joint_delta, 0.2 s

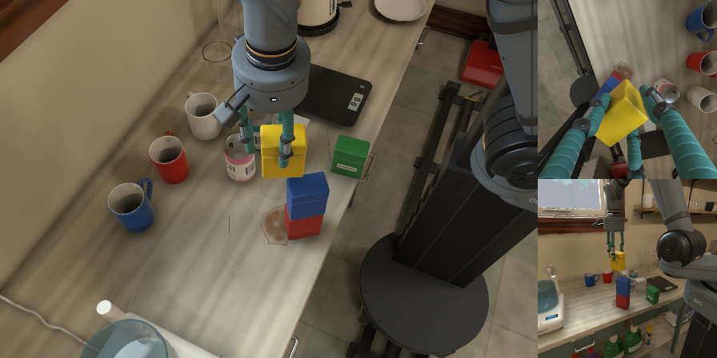R joints 41 38 18 99 -20 73 54, 251 -445 307, 0 -1 -100, 46 -89 1, 54. Torso joints 880. Camera 625 -263 885, -46 -23 -85, -42 91 -2

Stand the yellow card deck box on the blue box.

R508487446596513458452497
